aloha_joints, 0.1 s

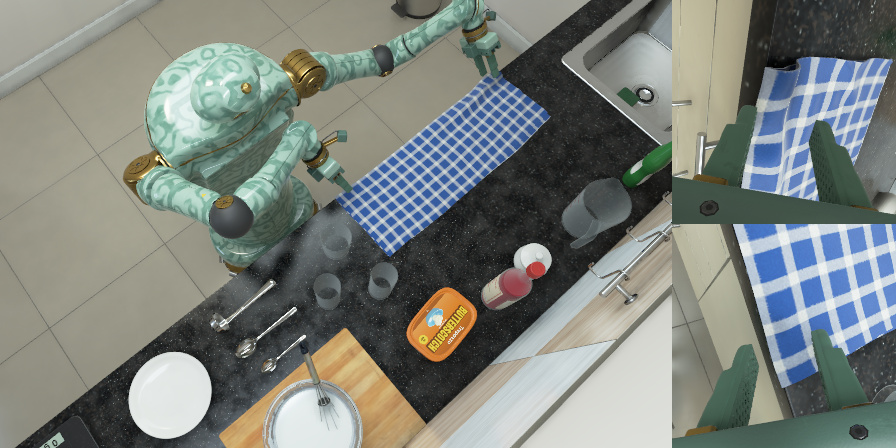R joints 133 -11 -97 112 -131 88 14, 391 154 37, 51 25 -82, 86 -7 51, 41. L joints 21 57 62 82 104 -130 -84, 393 725 38, 65 6 -76, 76 -2 65, 40. Torso joints 189. Camera 807 -209 1280, -26 21 -94, 64 77 -1
[0.363, 0.987, 1.089, 1.424, 1.809, -2.269, -1.461, 0.37, 2.323, -0.194, -1.699, 1.956, -2.279, 1.532, 0.237, 0.37, 0.189]

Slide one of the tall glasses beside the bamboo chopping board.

[0.312, 1.028, 1.142, 1.436, 1.893, -2.326, -1.401, 0.37, 2.366, -0.194, -1.645, 1.970, -2.237, 1.567, 0.227, 0.37, 0.189]
